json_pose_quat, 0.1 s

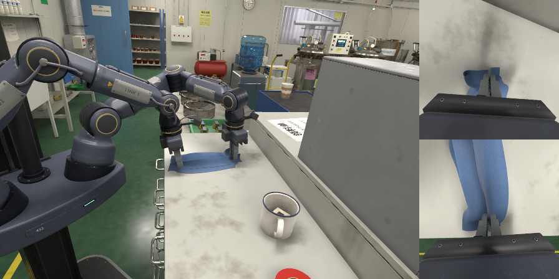R 318 322 17, 13 14 -98, 74 -67 0, 6. L 440 493 19, 5 9 -99, 86 -52 0, 3. Camera 790 -213 456, -50 75 -43, 82 57 6
{"right": {"position": [0.318, 0.322, 0.017], "rotation": [0.040, -0.909, -0.405, -0.089], "gripper": 0.006}, "left": {"position": [0.440, 0.493, 0.019], "rotation": [0.024, -0.870, -0.491, -0.044], "gripper": 0.003}}

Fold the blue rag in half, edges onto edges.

{"right": {"position": [0.318, 0.322, 0.016], "rotation": [0.039, -0.909, -0.405, -0.089], "gripper": 0.004}, "left": {"position": [0.429, 0.479, 0.032], "rotation": [0.020, -0.874, -0.484, -0.035], "gripper": 0.006}}
